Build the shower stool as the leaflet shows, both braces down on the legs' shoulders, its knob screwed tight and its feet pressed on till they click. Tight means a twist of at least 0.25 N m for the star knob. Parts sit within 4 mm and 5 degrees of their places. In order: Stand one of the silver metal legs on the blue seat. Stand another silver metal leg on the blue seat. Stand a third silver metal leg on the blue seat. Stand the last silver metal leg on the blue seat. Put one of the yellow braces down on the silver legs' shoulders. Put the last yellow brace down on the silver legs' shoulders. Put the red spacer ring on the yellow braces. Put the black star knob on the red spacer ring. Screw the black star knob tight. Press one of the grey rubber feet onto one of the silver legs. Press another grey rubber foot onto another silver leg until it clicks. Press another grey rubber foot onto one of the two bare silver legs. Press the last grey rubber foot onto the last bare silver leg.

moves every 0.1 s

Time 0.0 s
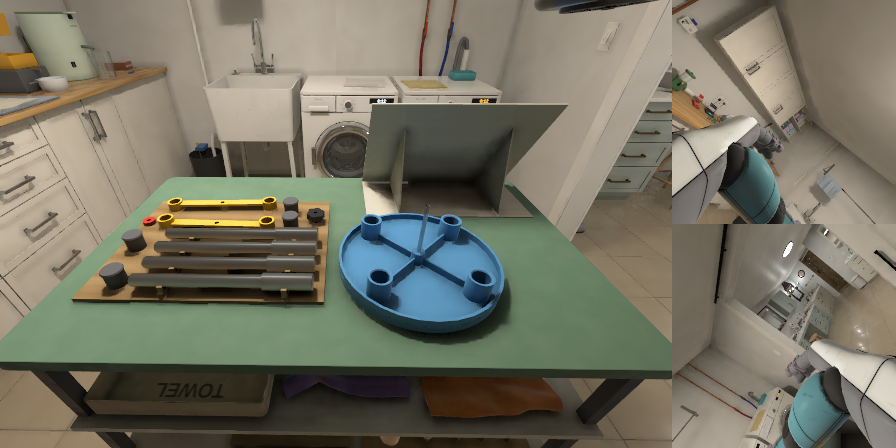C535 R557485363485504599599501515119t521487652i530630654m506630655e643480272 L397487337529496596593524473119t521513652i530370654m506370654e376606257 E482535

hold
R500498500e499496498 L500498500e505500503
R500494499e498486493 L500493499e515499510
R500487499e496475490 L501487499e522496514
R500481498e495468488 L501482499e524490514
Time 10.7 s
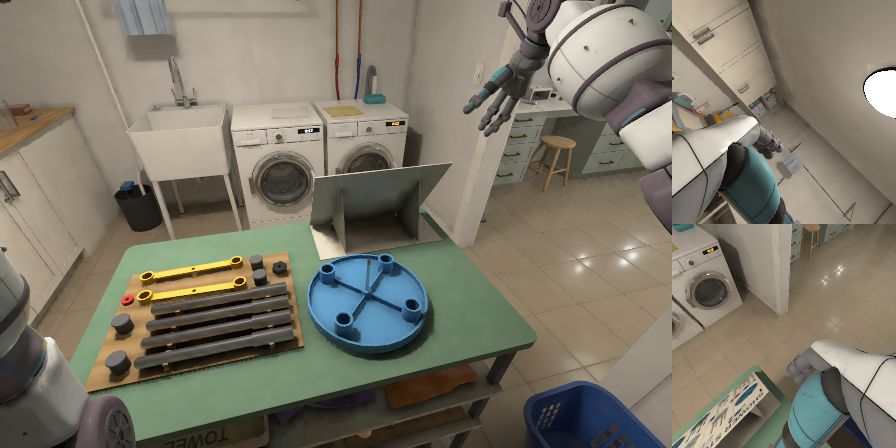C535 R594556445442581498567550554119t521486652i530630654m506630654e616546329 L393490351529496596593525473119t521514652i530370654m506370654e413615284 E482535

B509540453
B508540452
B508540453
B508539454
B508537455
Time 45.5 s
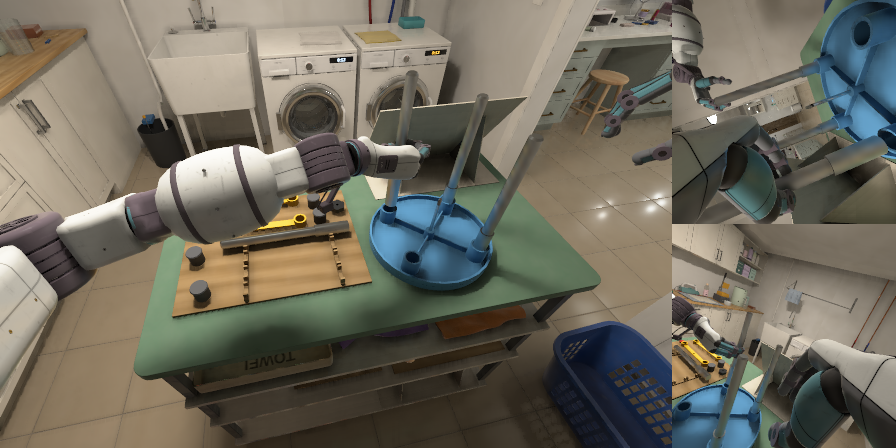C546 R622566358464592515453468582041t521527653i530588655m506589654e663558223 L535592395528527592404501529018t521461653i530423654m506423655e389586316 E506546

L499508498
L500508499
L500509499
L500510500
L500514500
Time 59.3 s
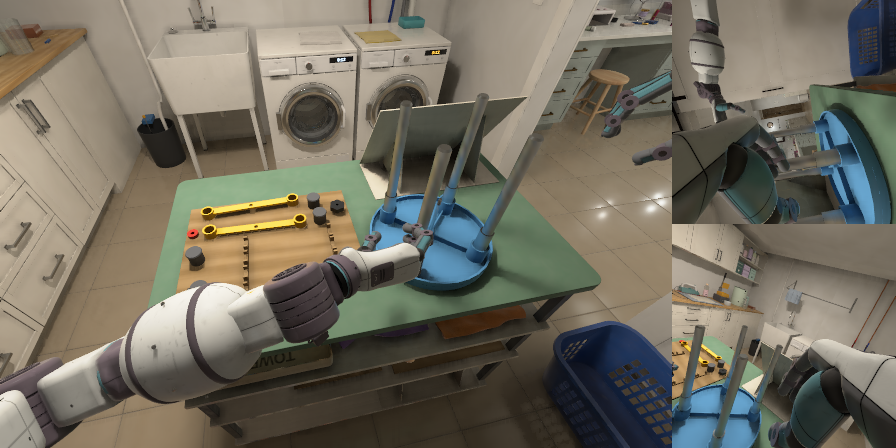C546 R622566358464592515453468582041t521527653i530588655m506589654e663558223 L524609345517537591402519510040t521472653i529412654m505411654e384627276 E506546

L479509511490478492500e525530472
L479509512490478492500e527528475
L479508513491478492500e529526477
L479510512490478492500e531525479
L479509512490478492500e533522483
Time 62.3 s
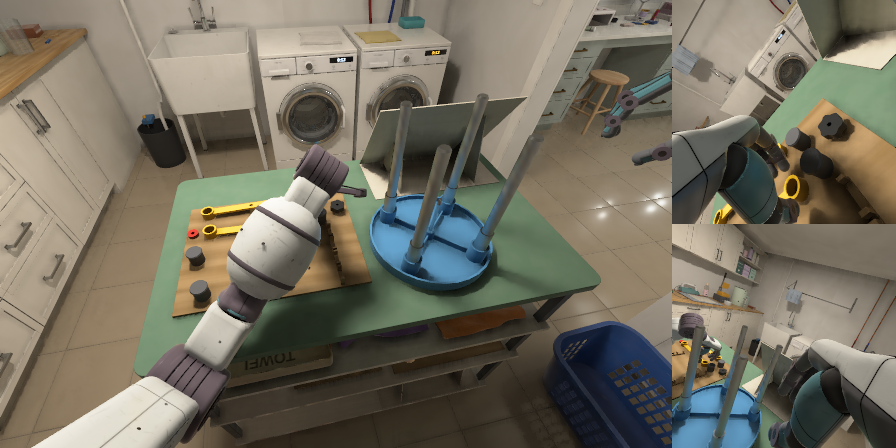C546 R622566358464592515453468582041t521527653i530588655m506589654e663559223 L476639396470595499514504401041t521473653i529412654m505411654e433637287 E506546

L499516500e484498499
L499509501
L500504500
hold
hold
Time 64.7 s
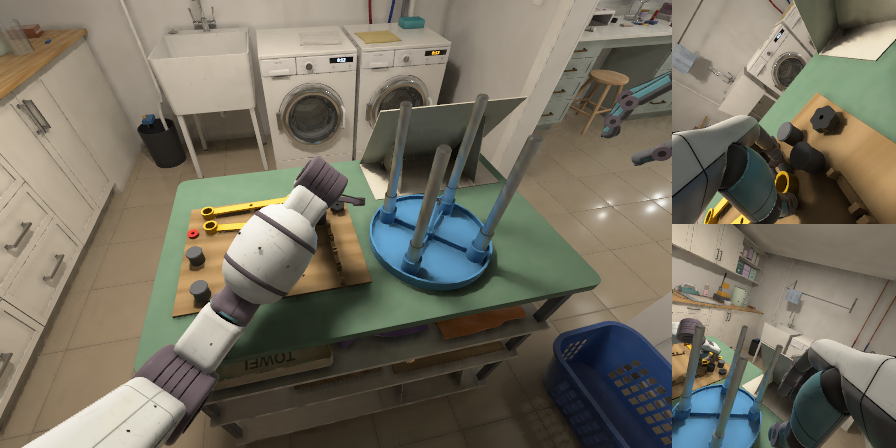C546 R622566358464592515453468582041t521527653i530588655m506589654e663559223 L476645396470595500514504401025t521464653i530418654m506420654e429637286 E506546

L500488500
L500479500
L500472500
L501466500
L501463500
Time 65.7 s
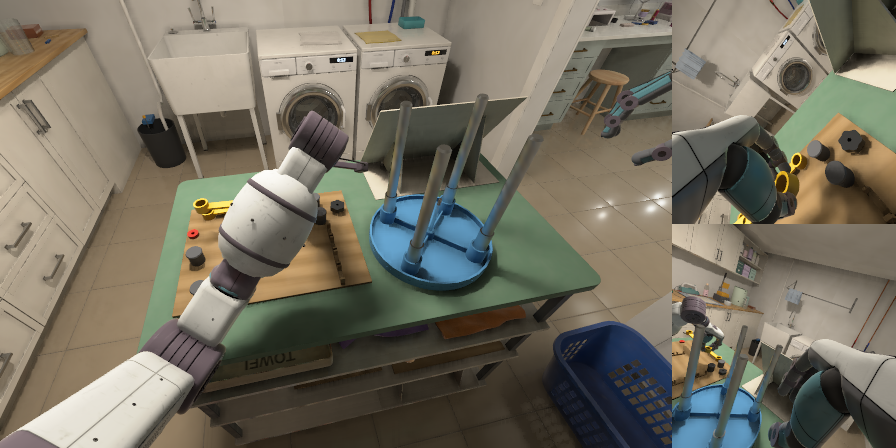C546 R622566358464592515453468582041t521527653i530588655m506589654e663558223 L475623396470596500514504401025t521464653i530418654m506419654e431631295 E506546

hold
L506491497500505500500e496497503
L512482493500511500500
L517471489501517500500
L521465485501521501500
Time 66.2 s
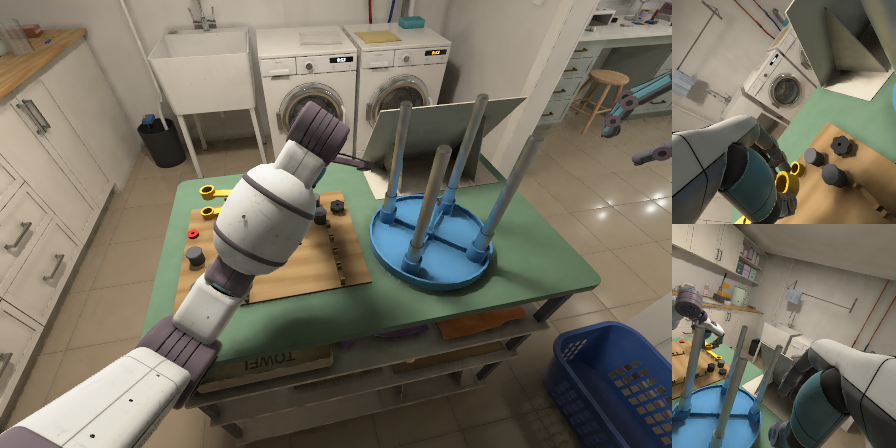C546 R622566358464592515453468582041t521527653i530588655m506589654e663558223 L481615393471595506497505400025t521464653i530418654m506419654e430629296 E506546

L524460484501523501500t505473491
L525460483500524500500
L526460483500525500500
L525459483500525500500
L525458484500525500500e493478522
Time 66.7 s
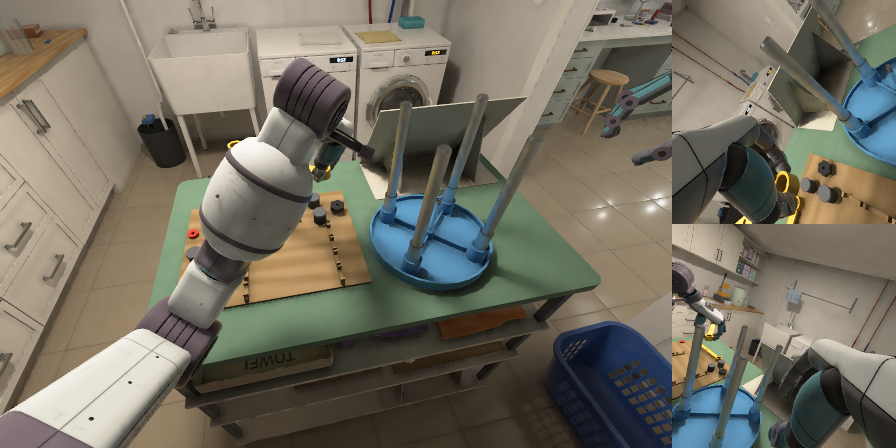C546 R622566358464592515453468582041t521527653i530588655m506589654e663558223 L494594384475595519455506411025t522464653i530418654m506420654e430624302 E506546

L525458484500525500500e487472525
L524458484500525500500e493473524
L524458483500525499500
L525458483500525499500
L526458484500526500500e495466524
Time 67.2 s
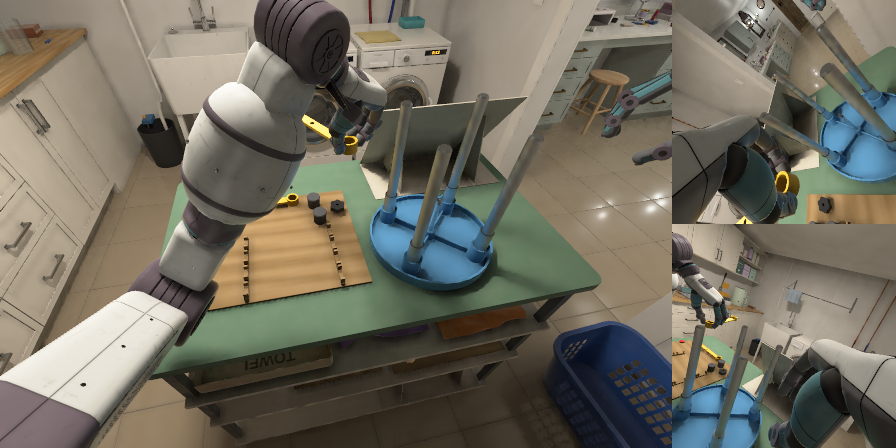C546 R622566358464592515453468582041t521527653i530588655m506589654e663558223 L507573376485594530421507439025t522464653i530418654m506420654e429611314 E506546

L526459485500526500500e478452528
L523460485500525500500e472447528
L522464484499525499500e489460521
L524468484499525499500e507473515
L526472485500525499500e517482512
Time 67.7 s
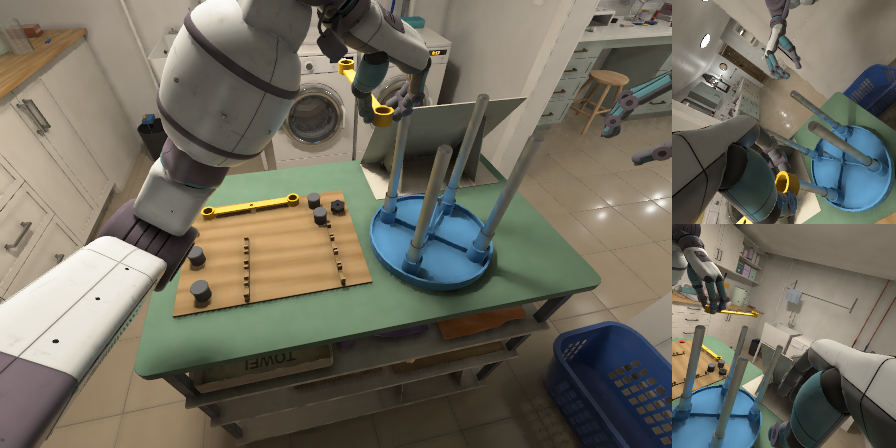C546 R622566358464592515453468582041t521527653i530588655m506589654e664559223 L520555367499594535402506479025t522464653i530418654m506420654e424590326 E506546

L526476485500525500500e517484511
L525482485500526500500e507479511
L524485485500525500500e504478509
L523490485500525500500e511486506
L524494486500525499500e517492505
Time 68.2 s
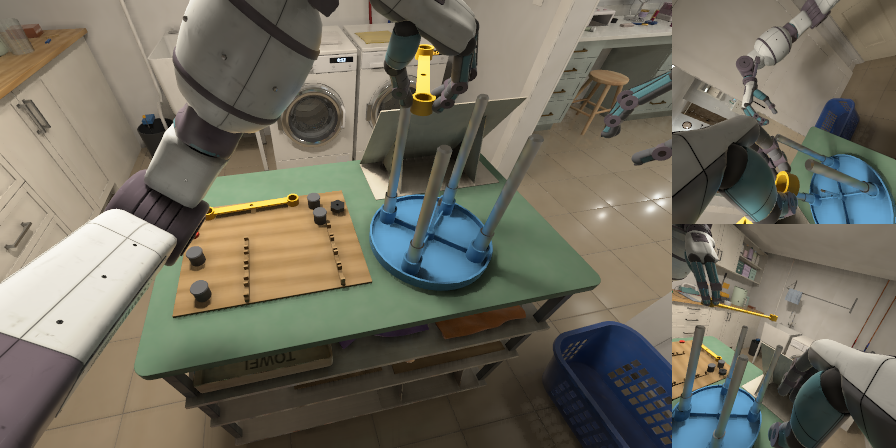C546 R622566358464592515453468582041t521527653i530588655m506589654e664559223 L533547359513593533403505524025t522464653i530418654m506420654e430581331 E506546

L525497487500524500500e509487506
L522498488500522500500e506485506
L516503491500516500500e505493503
L509511494500510500500
L504509497
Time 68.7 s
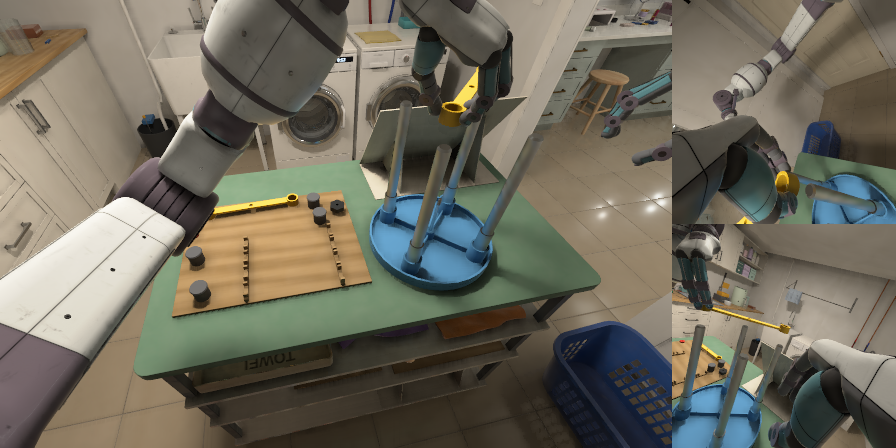C546 R622566358464592515453468582041t521527653i530588655m506589654e663558223 L541549354522593528414504551025t522464653i530418654m506420654e434577332 E506546

L501503499500502499500
hold
hold
L501507501501500500500
L502514501
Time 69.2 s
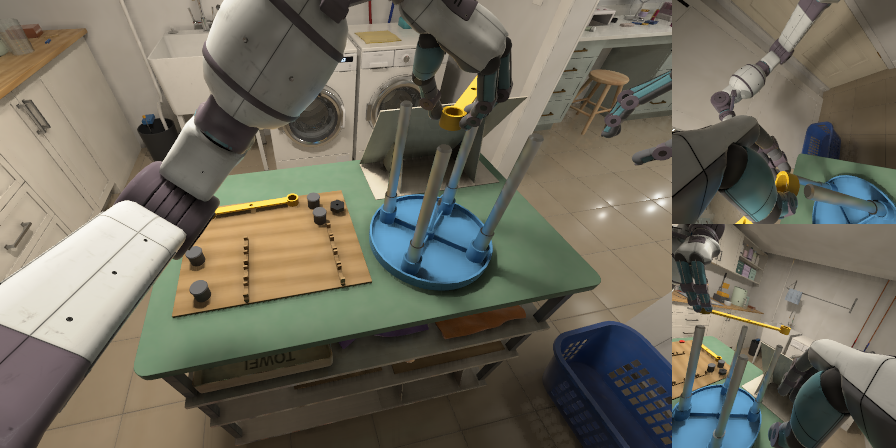C546 R622566358464592515453468582041t521527653i530588655m506589654e663558223 L542551354522593528415505552025t522464653i530418654m506420654e434578332 E506546

L502519501501501500500
L501517501
L501510500501501500500
hold
L500500499
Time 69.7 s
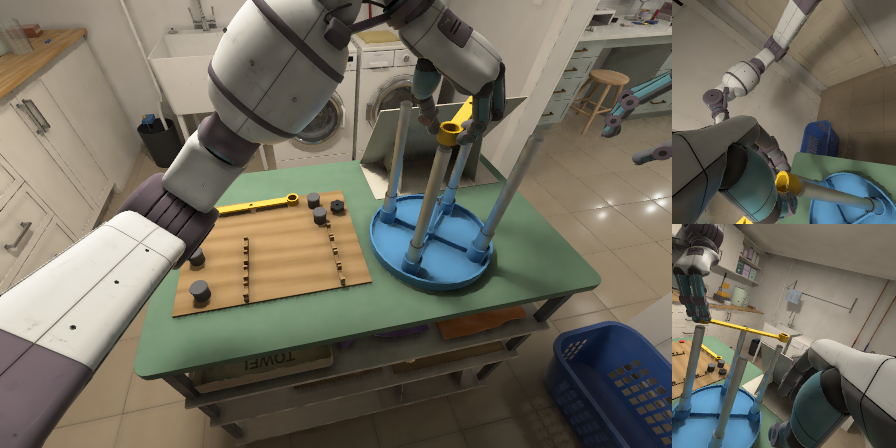C546 R622566358464592515453468582041t521527653i530588655m506589654e663558223 L542556354523593529415504553025t522464653i530418654m506420654e433582330 E506546

hold
hold
L500499501
L500502501
L500507500
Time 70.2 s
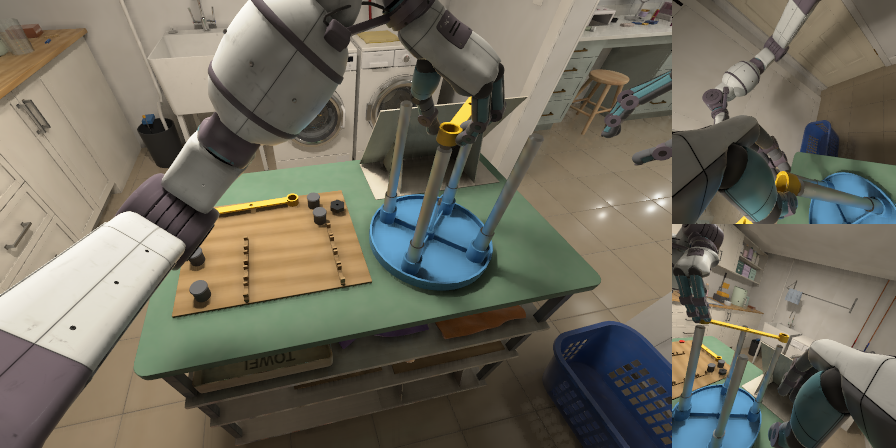C546 R622566358464592515453468582041t521527653i530588655m506589654e663558223 L542557354523593529415504553025t522464653i530418654m506420654e433582330 E506546

L499511500
L499511500
L500513500
L500516500
L500523500
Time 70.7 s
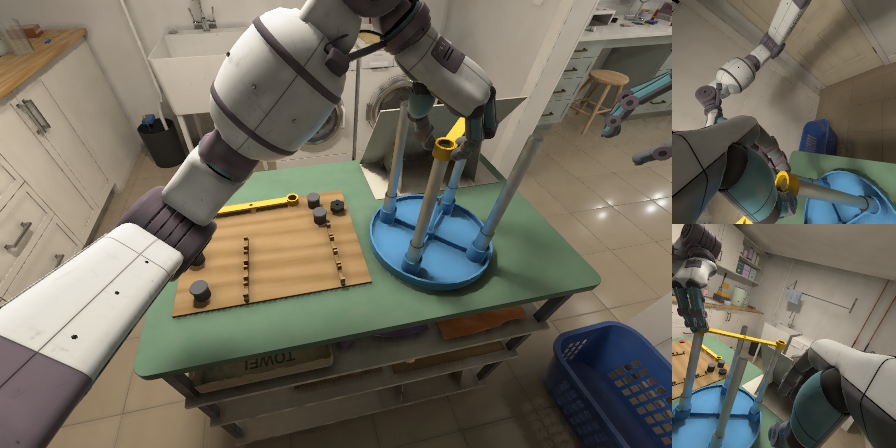C546 R622566358464592515453468582041t521527653i530588655m506589654e663558223 L542564354523593529415504553025t522464653i530418654m506420654e431587328 E506546

L500532500
L500540500
L500542500
L500542499
L500543499
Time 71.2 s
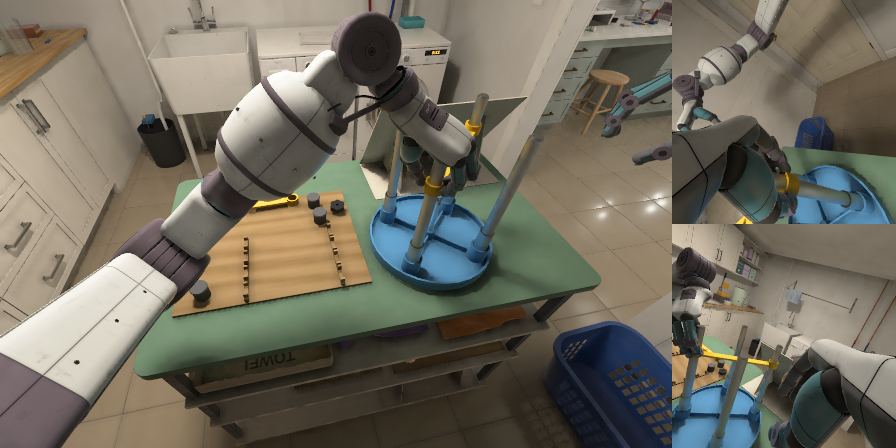C546 R622566358464592515453468582041t521527653i530588655m506589654e663558223 L542585354523593529415504553025t522464653i530418654m506420654e427598322 E506546

L500544500
L500543500
L500540500
L500535499
L500525500
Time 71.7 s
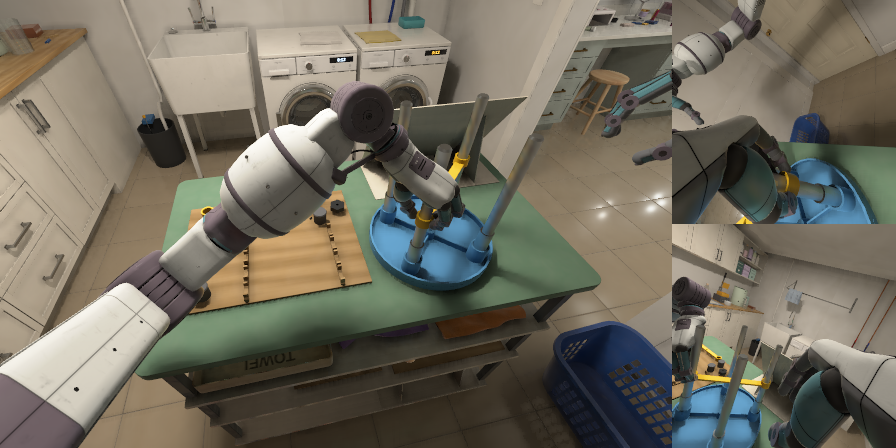C546 R622566358464592515453468582041t521527653i530588655m506589654e663558223 L542605354523593529415504553025t522464653i530418654m506420654e423609314 E506546

L500512500
hold
hold
L500503499
L499506499
L499508499
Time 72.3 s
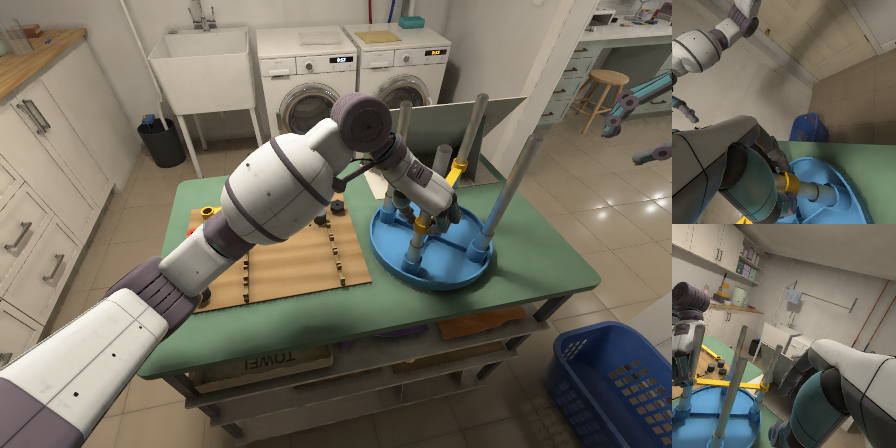C546 R622566358464592515453468582041t521527653i530588655m506589654e663558223 L542608354523593529415504553025t522464653i530418654m506420654e422611313 E506546

L500508500
L501509500
L500510500
L500513500
L500516500
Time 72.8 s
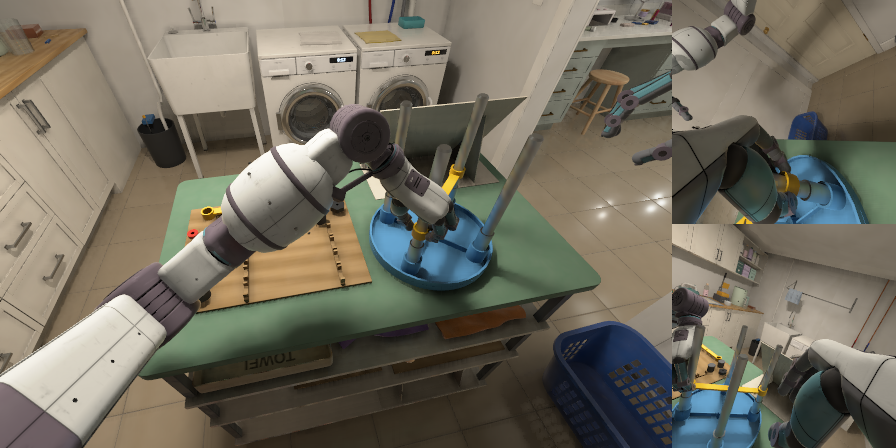C546 R622566358464592515453468582041t521527653i530588655m506589654e663558223 L542612354523593529415504553025t522464653i530418654m506420654e421613311 E506546

L500518499
L500517500
L500511500
hold
hold
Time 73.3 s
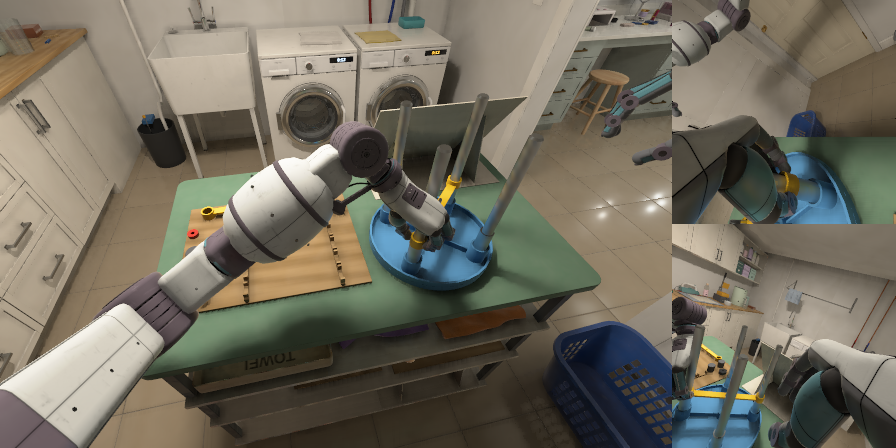C546 R622566358464592515453468582041t521527653i530588655m506589654e663558223 L542620354523593529415504553025t522464653i530418654m506420654e420616308 E506546

hold
L500501500500501501500t502486496i500510497m500505498
Lt501500500i500501500m500501500
Lt500501500i500499500m500499500
hold
Lt500500499i500499500m500499500
Li500499500m500499500
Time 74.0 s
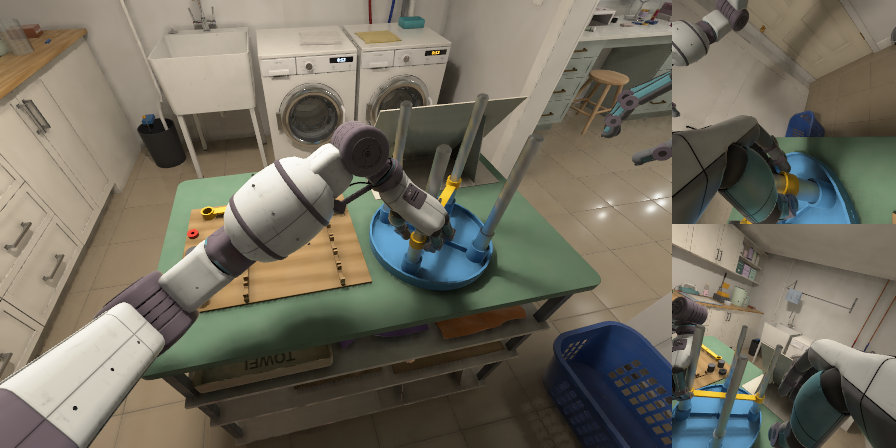C546 R622566358464592515453468582041t521527653i530588655m506589654e663558223 L542620354522593529416504553030t522467653i530416655m505418655e420615309 E506546

L500500500t500505500i500495500m500494500
Lt500509501i500491500m501489500
Lt499510501
Lt499505500i500496500m500495500
hold
Li500501500
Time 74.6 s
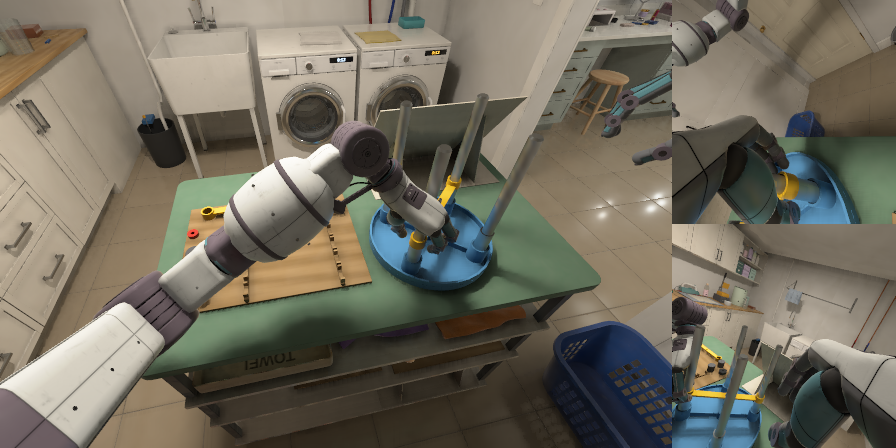C546 R622566358464592515453468582041t521527653i530588655m506589654e663558223 L542620354522593529416504553049t521476653i530407655m506407655e420615309 E506546

Lm500501500
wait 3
L496497494
L489492484
L478488476500497499500t500497500i500503500m500503500
L467486474498493498500m500502500e469508482
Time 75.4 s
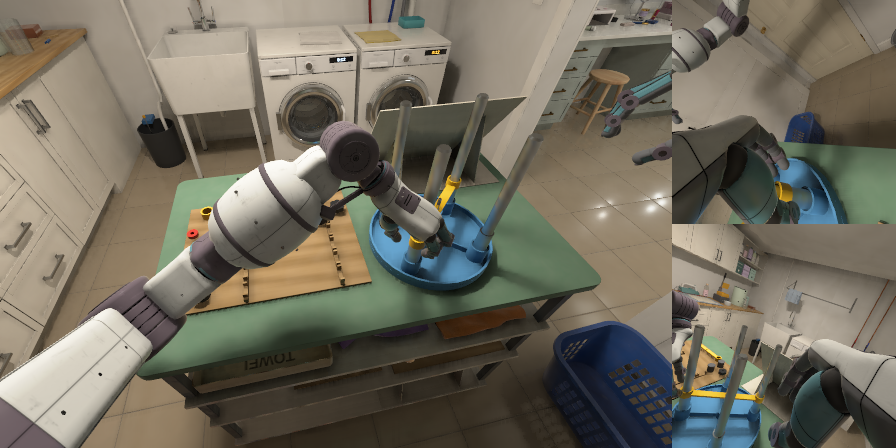C546 R622566358464592515453468582041t521527653i530588655m506589654e663558223 L536616347522593530414504551045t521475653i530410655m506410655e415616307 E506546

L459490485496488497500t501488499i500508499m500504499e464510477
L456499503494483496500t500499500i500501500m500501500
L456506518493479495500t500495499i500504499m500503499
L456507523493477495500t499504501i500497501m500500501
L456506522493477495500m500499500
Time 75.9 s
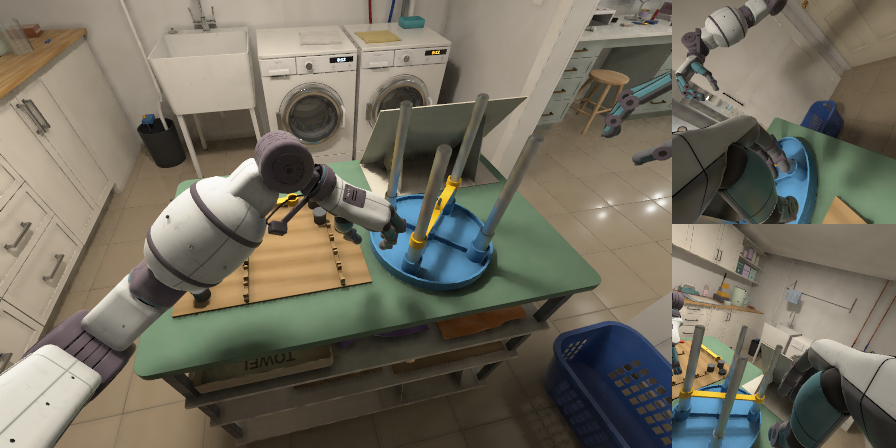C546 R622566358464592515453468582041t521527653i530588655m506589654e663558223 L514616352520594526403516519038t521470653i530413655m506412654e397621294 E506546

L456506521493477495500
L456506521494478495500
L456507521494478496500
L456507522494477496500e480505474
L456507522494477495500e483506474
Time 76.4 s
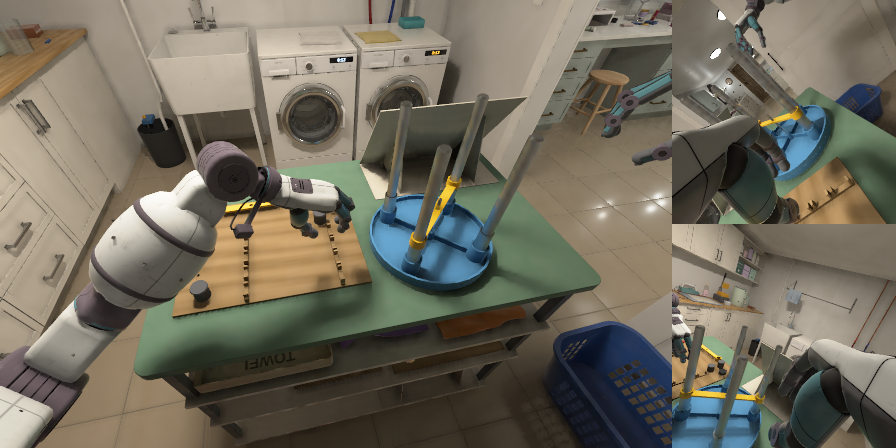C546 R622566358464592515453468582041t521527653i530588655m506589654e664558223 L491620363519596522406524477041t521472654i530411655m506411654e383623281 E506546

L456506521494477495500
L456506521494477495500
L456506521494477495500
L456507521494478496500
L456507522494478496500
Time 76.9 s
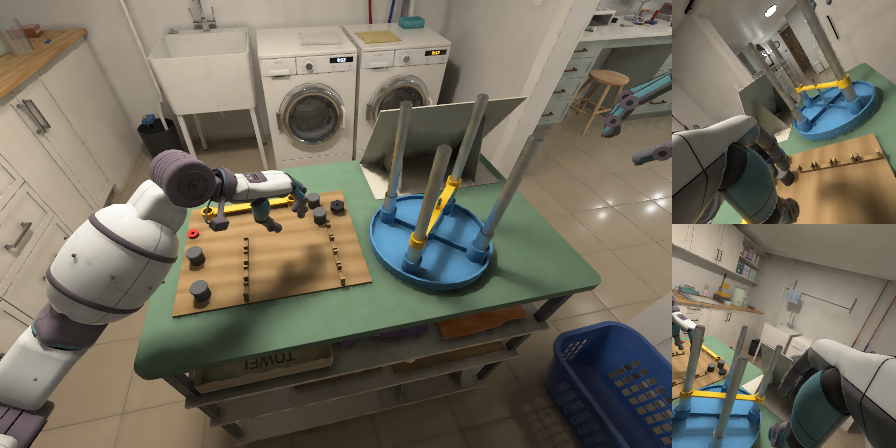C546 R622566358464592515453468582041t521527653i530588655m506589654e664558223 L471622373520596518422527443041t521472654i530411655m506411654e375624270 E506546

L456507522493477496500e496505486
L456506521493477495500
L456507521494477496500
L456506521494477496500
L456507521494477496500
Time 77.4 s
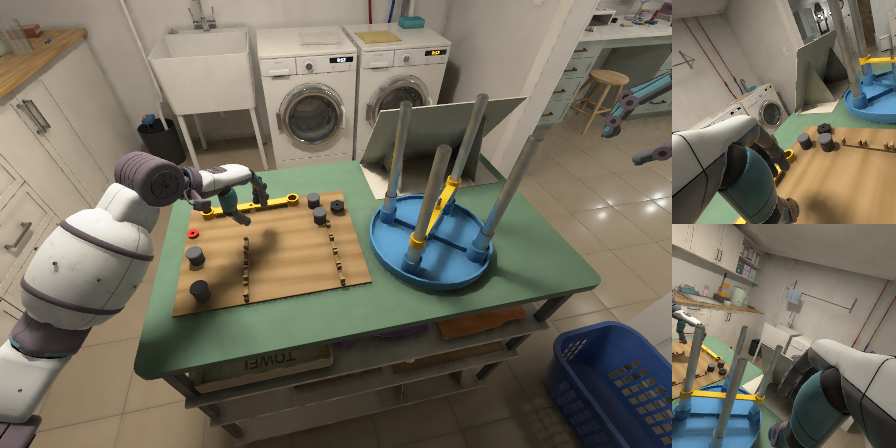C546 R622566358464592515453468582041t521527653i530588655m506589654e663558223 L446626385522597514458522412041t521472654i530411655m506411654e373626264 E506546

L456506522494477496500
L456507522493477496500
L456506521493477496500
L456507521494477496500e508504505
L457506521494478496500
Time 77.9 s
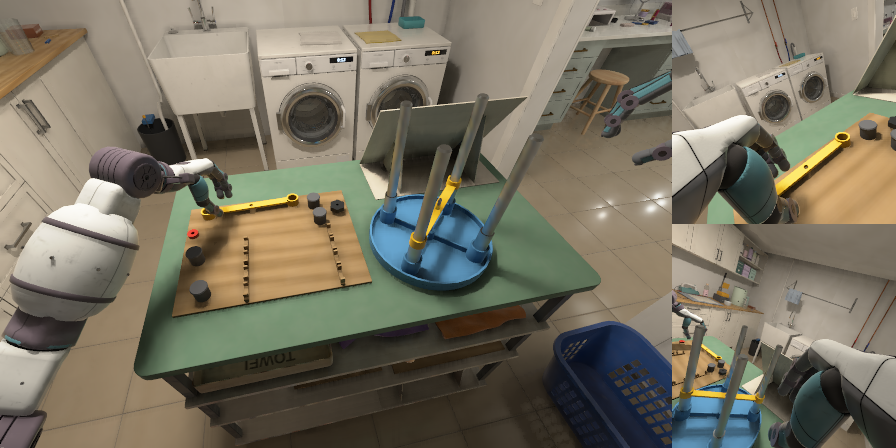C546 R622566358464592515453468582041t521527653i530588655m506589654e663558223 L423629397526596511497512401041t521472654i530411655m506411654e375627265 E506546

L460506520494479496500
L465504518495481497500
L473505514496485498500
L482503509497490499500
hold
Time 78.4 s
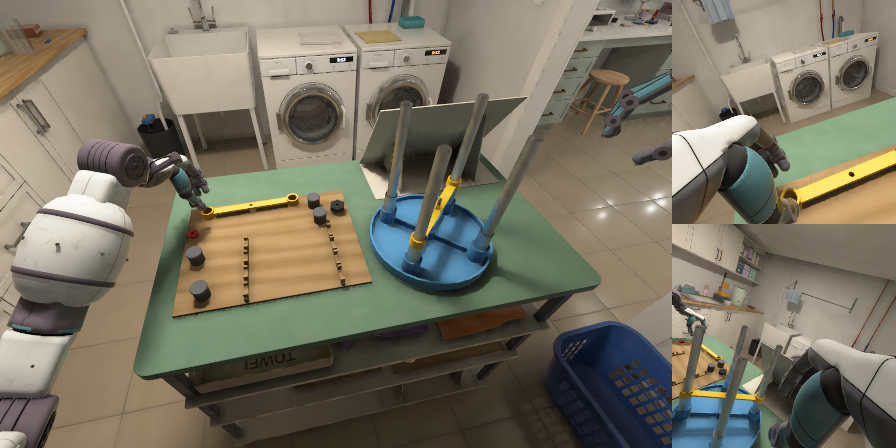C546 R622566358464592515453468582041t521527653i530588655m506589654e663558223 L409631404528595510524504403041t521472654i530411655m506411654e377627269 E506546

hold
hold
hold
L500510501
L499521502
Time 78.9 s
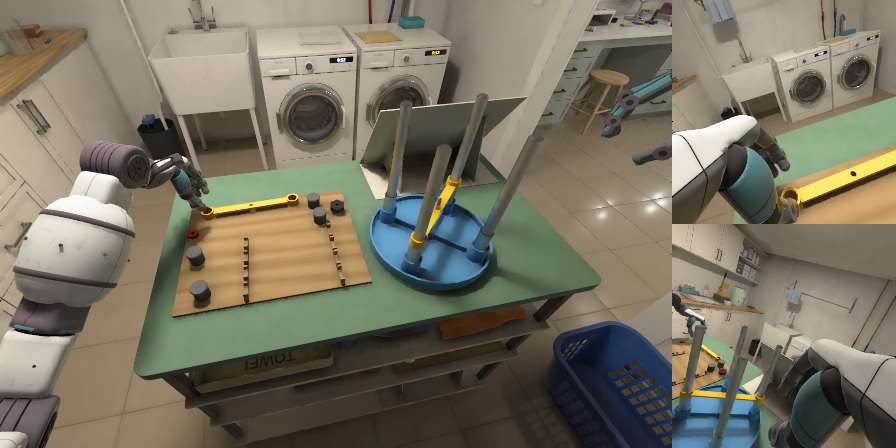C546 R622566358464592515453468582041t521527653i530588655m506589654e663558223 L409632404528596511524504403041t521472654i530411655m506411654e378627269 E506546

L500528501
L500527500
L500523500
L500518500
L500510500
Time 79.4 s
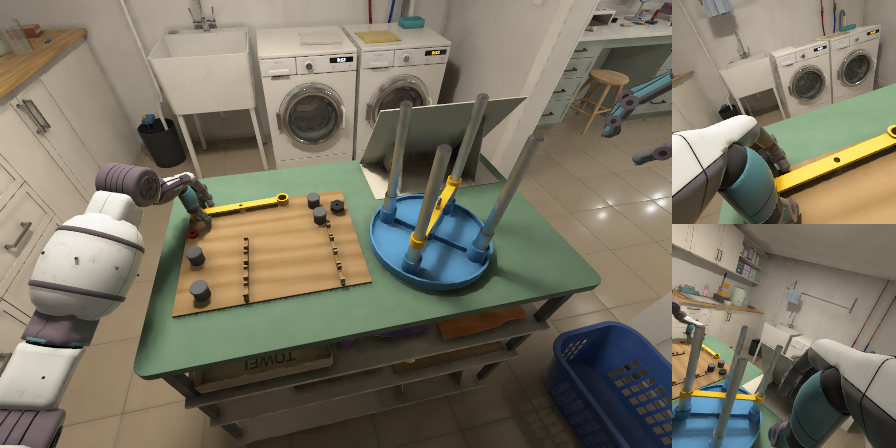C546 R622566358464592515453468582041t521527653i530588655m506589654e663558223 L409645405528596511524504403041t521472654i530411655m506411654e380630266 E506546

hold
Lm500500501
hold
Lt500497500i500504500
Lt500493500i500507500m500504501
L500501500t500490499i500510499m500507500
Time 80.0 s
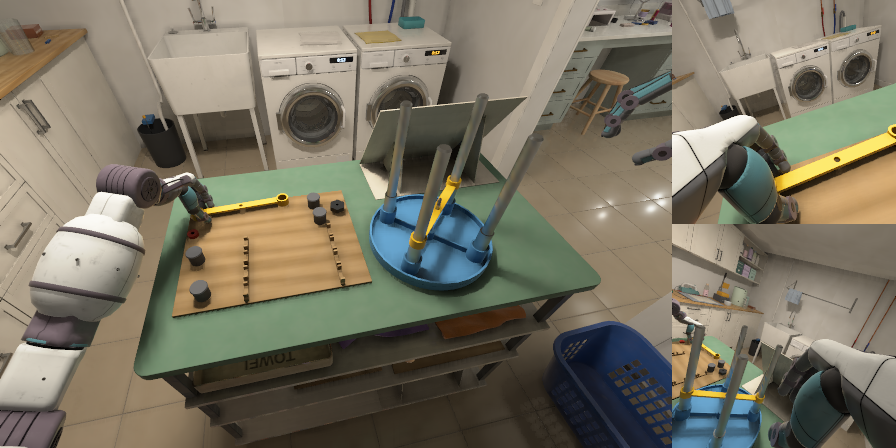C546 R622566358464592515453468582041t521527653i530588655m506589654e663558223 L409645405527596511524505403034t521468654i530416655m506412655e380630265 E506546

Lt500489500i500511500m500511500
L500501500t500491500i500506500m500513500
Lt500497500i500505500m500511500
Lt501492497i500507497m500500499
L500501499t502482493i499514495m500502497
